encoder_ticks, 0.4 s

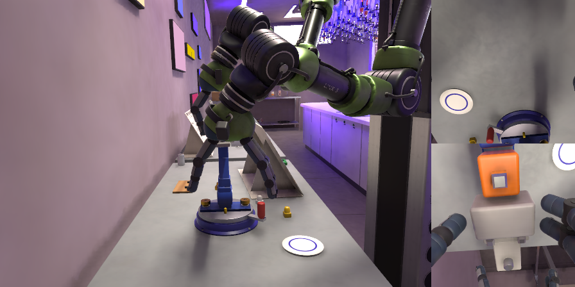R joints -42 33 81 -32 -90 -130, 566 141 316, -2 1 -100, -97 26 2, 67, tips 0 -43 145, 12 42 146, -12 41 147. L joints 16 16 93 28 -80 136, 601 321 233, 0 0 -100, 86 -50 0, 126, tips 0 75 145, 12 -74 147, -12 -74 147. Torso joints 842. Base. Camera 762 854 415, -24 -95 -18, -97 25 -4
1571,2419,2972,1687,1026,574,67,0,-43,145,12,42,146,-12,41,147,2234,2231,3103,2370,1138,3592,126,0,75,145,12,-74,147,-12,-74,147,842,0,0,2048

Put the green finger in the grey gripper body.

1614,2417,3073,1673,934,526,68,0,-42,145,12,42,146,-12,42,147,2233,2231,3103,2369,1138,3593,126,0,75,145,12,-74,147,-12,-74,147,842,0,0,2048
